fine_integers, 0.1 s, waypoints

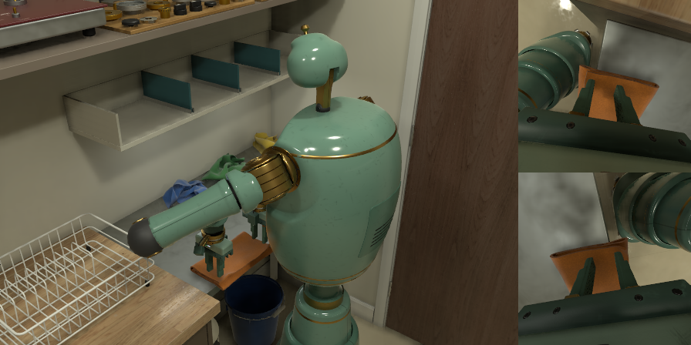R 262 -15 904, 2 0 -100, -100 0 -2, 32. L 268 200 904, 2 0 -100, 100 0 2, 32. Base. Camera -610 1098 1919, 54 -69 -48, -79 -61 -1
26230,-1533,90443,-22133,22117,-214,3162,26797,20036,90353,22136,22045,224,3172,0,0,0

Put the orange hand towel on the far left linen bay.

26111,-1292,92607,-21783,21755,-908,3163,26627,19763,92628,21781,21697,990,3172,-40,-3,-3
